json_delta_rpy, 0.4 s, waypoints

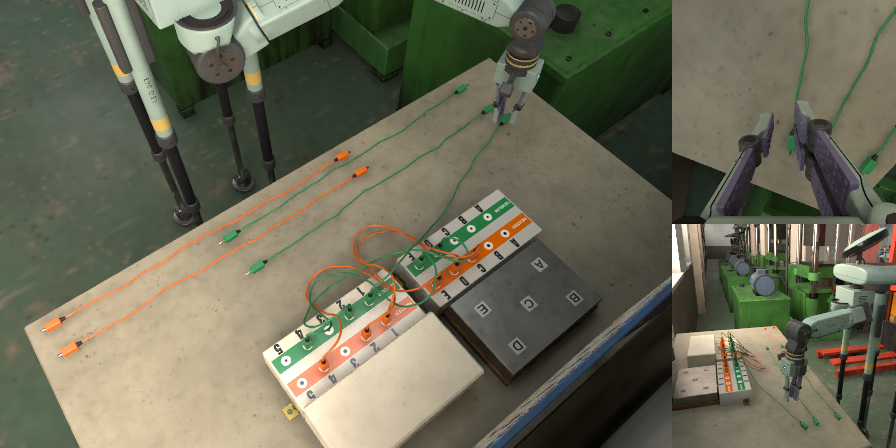R 677 482 100, 10 2 -100, -92 -38 -10, 21. Base. Camera 1114 -344 1009, -41 32 -86, 60 80 1

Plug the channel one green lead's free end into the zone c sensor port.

{"arm": {"position": {"x": -30.3, "y": 54.6, "z": -21.0}, "rotation": {"roll": 9.9, "pitch": 9.8, "yaw": -3.9}}}
